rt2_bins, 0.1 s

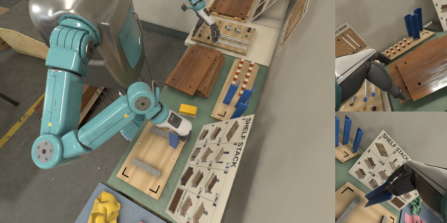R 385 -396 239, 1 1 -100, 95 -31 0, 0, tips 15 39 124, 22 53 125, 2 51 125. L 453 183 161, -7 -24 -97, -95 32 -1, 96, tips 15 12 123, 21 -106 124, 4 -106 125. Base. Camera 404 -595 808, -12 44 -89, 99 14 -6

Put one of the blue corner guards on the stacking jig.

0 122 113 128 128 127 129 255 128 128 128 128 128 128 128 130 129 128 128 128 128 128 128 0 128 128 128 128 128 128 128 128 128 128 128 128
